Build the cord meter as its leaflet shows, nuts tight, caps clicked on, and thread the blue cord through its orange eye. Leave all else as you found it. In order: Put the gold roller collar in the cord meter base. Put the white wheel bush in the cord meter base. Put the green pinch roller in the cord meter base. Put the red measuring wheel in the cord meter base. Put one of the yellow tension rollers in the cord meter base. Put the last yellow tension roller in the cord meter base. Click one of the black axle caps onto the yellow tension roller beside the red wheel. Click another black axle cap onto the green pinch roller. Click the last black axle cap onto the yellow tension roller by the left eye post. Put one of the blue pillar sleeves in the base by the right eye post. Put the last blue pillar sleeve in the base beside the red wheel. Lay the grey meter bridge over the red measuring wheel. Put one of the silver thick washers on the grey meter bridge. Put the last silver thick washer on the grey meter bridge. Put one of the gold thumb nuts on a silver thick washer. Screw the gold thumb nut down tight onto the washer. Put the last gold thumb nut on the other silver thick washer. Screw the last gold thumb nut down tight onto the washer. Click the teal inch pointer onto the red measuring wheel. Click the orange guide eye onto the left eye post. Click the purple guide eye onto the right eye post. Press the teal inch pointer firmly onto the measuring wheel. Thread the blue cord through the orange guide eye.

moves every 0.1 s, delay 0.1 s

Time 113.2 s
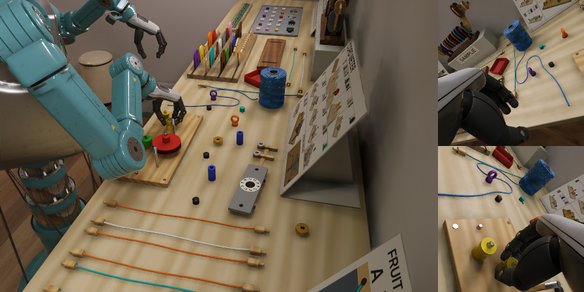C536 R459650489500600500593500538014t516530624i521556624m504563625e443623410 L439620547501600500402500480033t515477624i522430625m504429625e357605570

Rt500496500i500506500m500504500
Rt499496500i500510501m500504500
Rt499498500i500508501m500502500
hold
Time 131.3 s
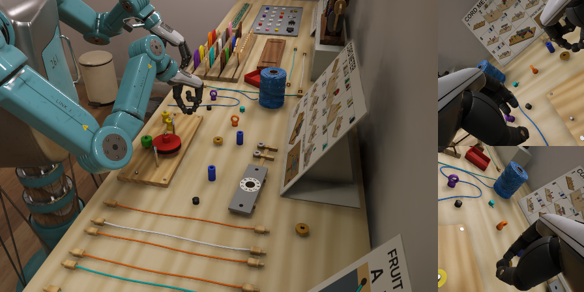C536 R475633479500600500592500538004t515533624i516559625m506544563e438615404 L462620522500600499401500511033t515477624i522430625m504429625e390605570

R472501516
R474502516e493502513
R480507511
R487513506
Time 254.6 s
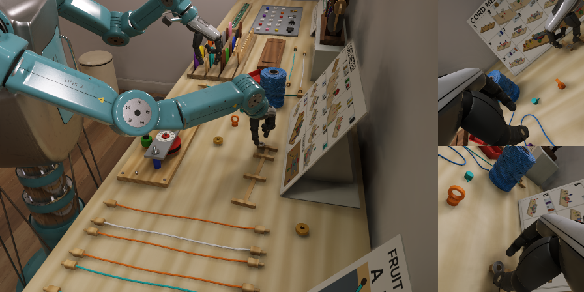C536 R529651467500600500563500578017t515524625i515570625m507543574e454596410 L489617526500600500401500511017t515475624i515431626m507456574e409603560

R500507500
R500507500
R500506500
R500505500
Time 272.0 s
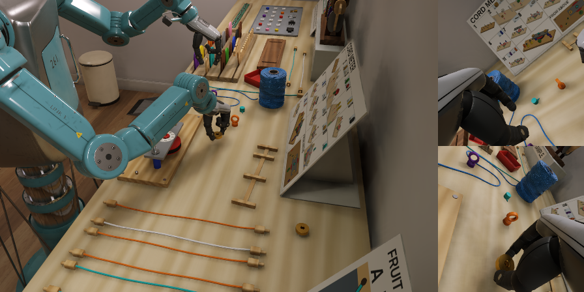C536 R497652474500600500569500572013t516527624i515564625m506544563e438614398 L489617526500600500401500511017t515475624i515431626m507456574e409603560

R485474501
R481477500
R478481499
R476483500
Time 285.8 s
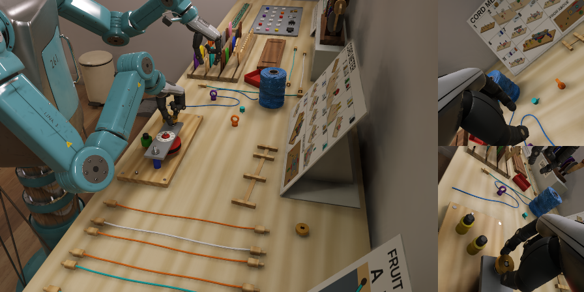C536 R464639475500600500569500572010t507529624i523563626m506544569e430620393 L489617526500600500401500511017t515475624i515431626m507456574e409603560

Ri495491497
Rt508509498
Rt503498500i498501500
Rt501495500i499504500
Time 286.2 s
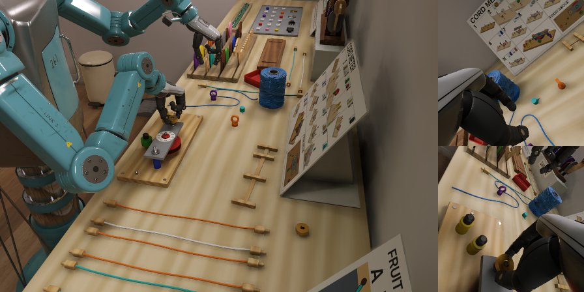C536 R464639475500600500569500572013t515527624i516565626m506544569e430620393 L489617526500600500401500511017t515475624i515431626m507456574e409603560

Rt499495500i500504500
Rt494498500i505502500
Rt488502500i512498500
Rt485507500i515494500
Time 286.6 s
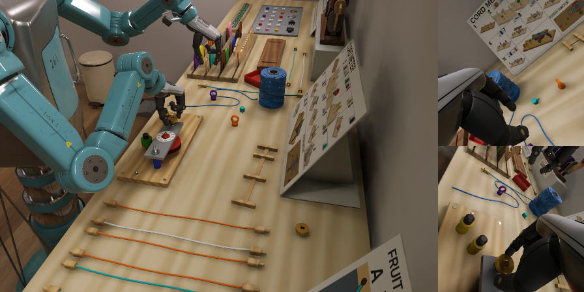C536 R464639475500600500569500572019t513522624i517569626m506544569e430620393 L489617526500600500401500511017t515475624i515431626m507456574e409603560

Rt488508499i511492499
Rt496508499i504492499
Rt504509499i497491498
Rt508510499i494490498
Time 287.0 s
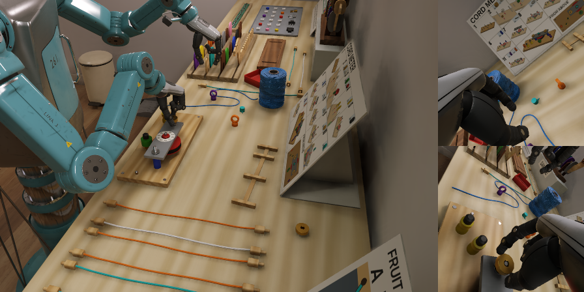C536 R464638475500600500569500572006t498531624i531560625m506544569e430620393 L489617526500600500401500511017t515475624i515431626m507456574e409603560

Rt508506500
Ri495494498
Rt508504500i494494498
Rt509504499i494494497
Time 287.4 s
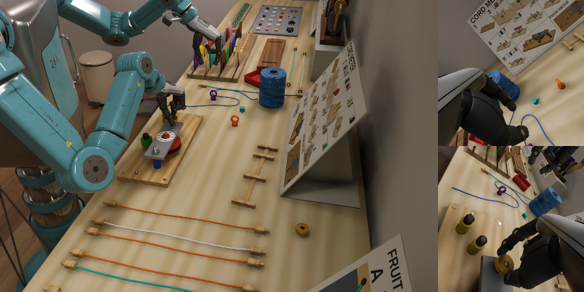C536 R464638475500600500569500572004t501533624i528559626m506544569e430620393 L489617526500600500401500511017t515475624i515431626m507456574e409603560

Rt511504498i494494497
Rt511505498i493494497
Rt511506498i493493497
Rt510508498i494492497
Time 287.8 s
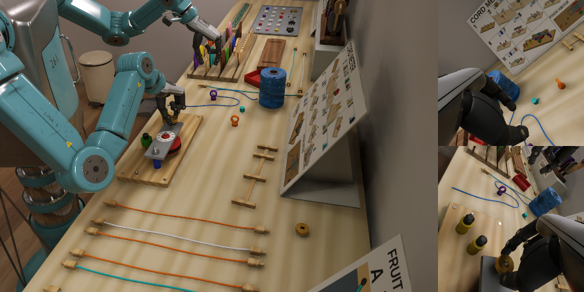C536 R464638475500600500569500572011t508528624i521563626m506544569e430620393 L489617526500600500401500511017t515475624i515431626m507456574e409603560

Rt508509498
Rt504500500i497500500
Rt502497500i499503500
Rt501496500i499504500
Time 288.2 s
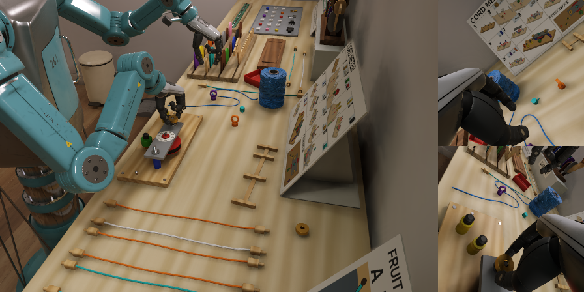C536 R464639475500600500569500572014t514526624i515566626m506544569e430620393 L489617526500600500401500511017t515475624i515431626m507456574e409603560

Rt497497500i503502500
Rt490500500i509499500
Rt486504500i514495500
Rt486508500i513492500
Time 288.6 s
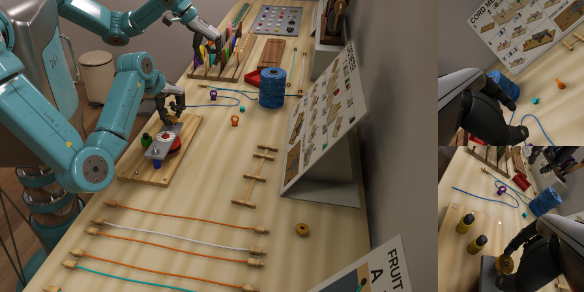C536 R464639475500600500569500572018t508523624i522568626m506544569e430620393 L489617526500600500401500511017t515475624i515431626m507456574e409603560

Rt493508499i507492499
Rt501509500i500492499
Rt507510499i495491498
Rt508509499i494491497
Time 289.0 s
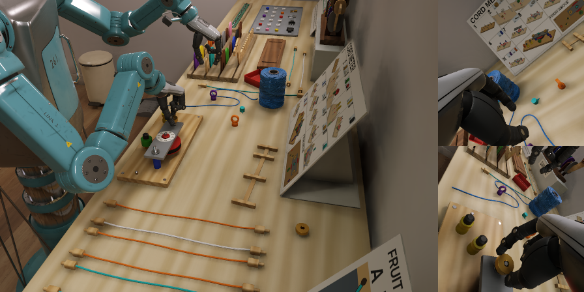C536 R464638475500600500569500572004t500533624i531559625m506544569e430620393 L489617526500600500401500511017t515475624i515431626m507456574e409603560

Rt508505500i495493498
Ri495493498
Rt509504499i494494497
Rt510504498i493494497
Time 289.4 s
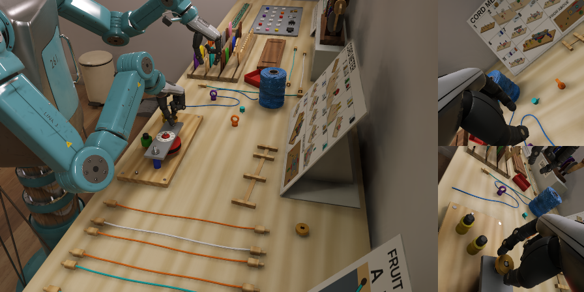C536 R464638475500600500569500572005t501532624i528560626m506544569e430620393 L489617526500600500401500511017t515475624i515431626m507456574e409603560

Rt511505498i493494497
Rt511506498i493493497
Rt511507498i494492497
Rt510509498i495491497
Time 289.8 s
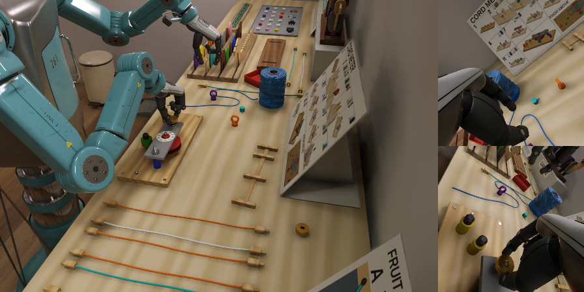C536 R464639475500600500569500572012t509527624i520564626m506544569e430620393 L489617526500600500401500511017t515475624i515431626m507456574e409603560

hold
Rt503498500i498501500
R500500500t501496500i499504500
Rt499496500i502503500
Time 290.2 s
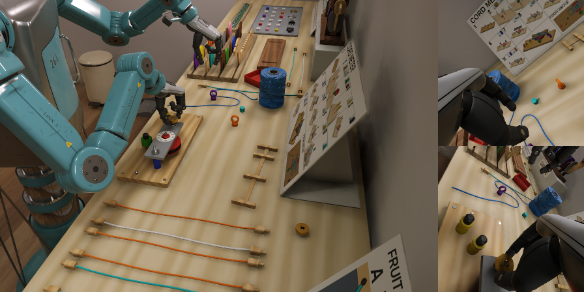C536 R464639475500600500569500572015t514525624i515567626m506544569e430620393 L489617526500600500401500511017t515475624i515431626m507456574e409603560

Rt493499500i507501500
Rt487503500i513497500
Rt485507500i514493500
Rt490508499i510492499
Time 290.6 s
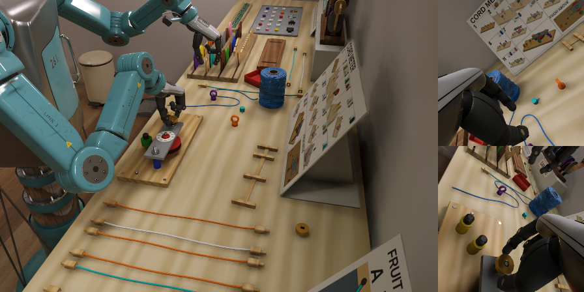C536 R464639475500600500569500572016t505524624i525567626m506544569e430620393 L489617526500600500401500511017t515475624i515431626m507456574e409603560

Rt498509499i502492499
Rt505510499i496491498
Rt508510499i494490498
Rt508506500i494492498
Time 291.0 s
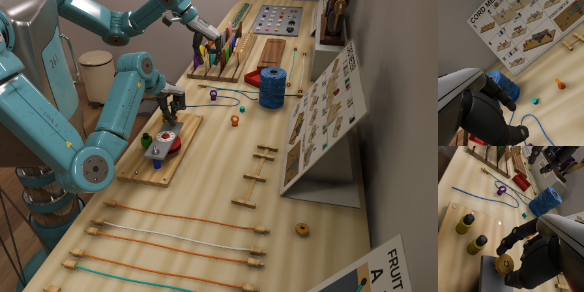C536 R464639475500600500569500572004t500533624i530559625m506544569e430620393 L489617526500600500401500511017t515475624i515431626m507456574e409603560

Rt508505500i495493498
Rt508505499i494493497
Rt510505499i494494497
Rt511505499i493494497
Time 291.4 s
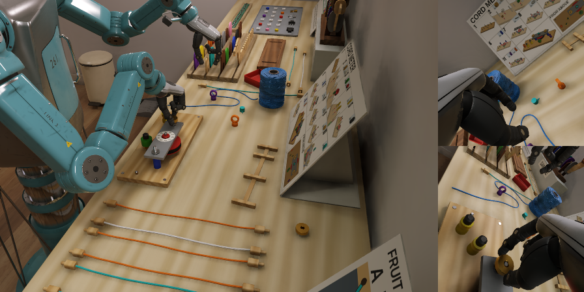C536 R464639475500600500569500572006t502531624i527561626m506544569e430620393 L489617526500600500401500511017t515475624i515431626m507456574e409603560

Rt512506498i493493497
Rt512507498i493492497
Rt511508498i495491497
Ri497490498
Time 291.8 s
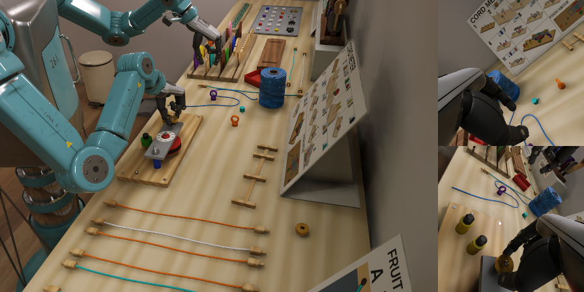C536 R465639475500600500569500572013t510527624i518565626m506544569e430620393 L489617526500600500401500511017t515475624i515431626m507456574e409603560

R499500500t504500500i498500500
Rt502497499i499503499
Rt501496499i500503499
Rt496498500i504501500
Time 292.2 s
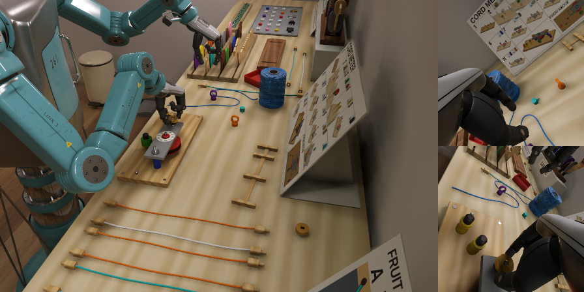C536 R464639475500600500569500572017t514524624i515568626m506544569e430620393 L489617526500600500401500511017t515475624i515431626m507456574e409603560

Rt489501500i510498500
Rt485506500i514494500
Rt487508500i513492500
Rt494508500i505492499
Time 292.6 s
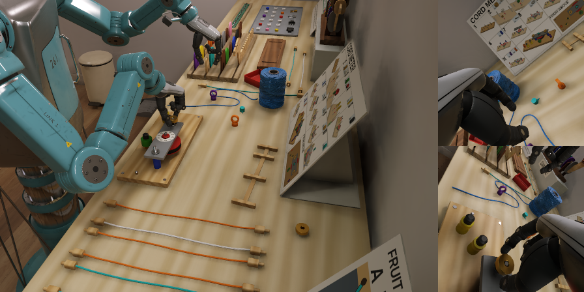C536 R464639475500600500569500572014t502526624i528565626m506544569e430620393 L489617526500600500401500511017t515475624i515431626m507456574e409603560

Rt502509500i498491499
Rt507510499i494490498
Rt509506500
Ri495493498
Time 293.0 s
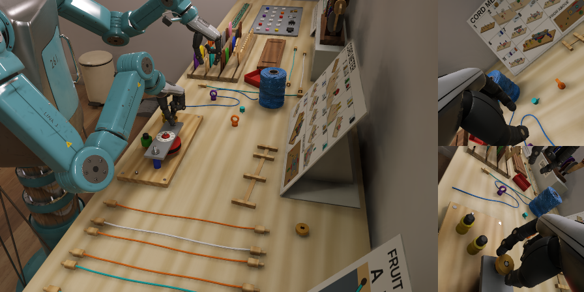C536 R464639475500600500569500572003t499533624i530558626m506544569e430620393 L489617526500600500401500511017t515475624i515431626m507456574e409603560

Rt509505500i494494498
Rt510505499i494494497
Rt510505498i493494497
Rt511506498i493494497
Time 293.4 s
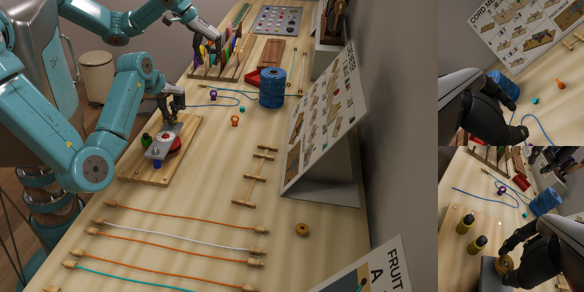C536 R464639475500600500569500572008t504530624i526561626m506544569e430620393 L489617526500600500401500511017t515475624i515431626m507456574e409603560

Rt510507498i493493497
Rt510508498i494492497
Rt508509497i496491497
Rt504499499i497500499
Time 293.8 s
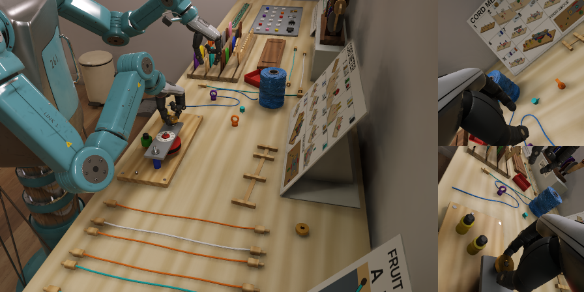C536 R464639475500600500569500572012t512527624i517565626m506544569e430620393 L489617526500600500401500511017t515475624i515431626m507456574e409603560

Rt502497500i499502500
Rt501495500i500504500
Rt498497500i502503500
R500500500t491499500i508500500
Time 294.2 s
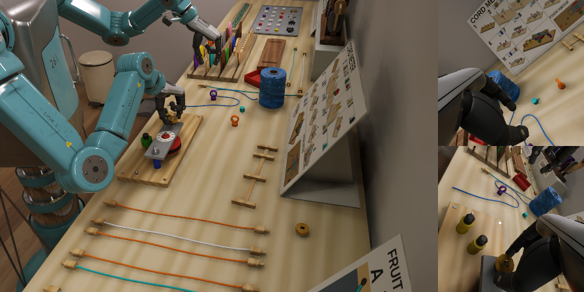C536 R464639475500600500569500572018t515523624i515568626m506544569e430620393 L489617526500600500401500511017t515475624i515431626m507456574e409603560

Rt486504500i513496500
Rt485507500i514493500
Rt491508500i508492500
Rt500509500i501492499
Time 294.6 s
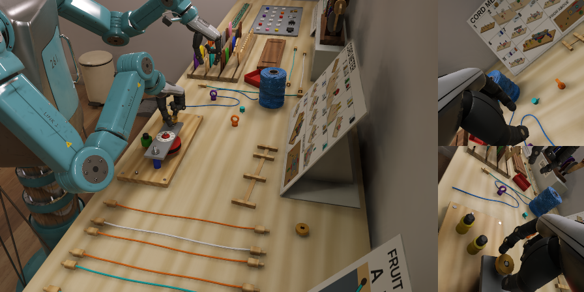C536 R464639475500600500569500572012t499527624i530564626m506544569e430620393 L489617526500600500401500511017t515475624i515431626m507456574e409603560

Rt506510499i495490498
Rt508510499i494490497
Rt508505500i495493498
Rt508504500i495494498
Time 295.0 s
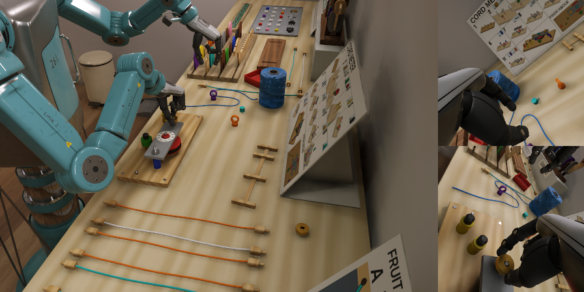C536 R464639475500600500569500572003t500534624i529558626m506544569e430620393 L489617526500600500401500511017t515475624i515431626m507456574e409603560

Rt509504499i495494497
Rt510504498i494494497
Rt510505498i493494497
Rt511506498i493494497
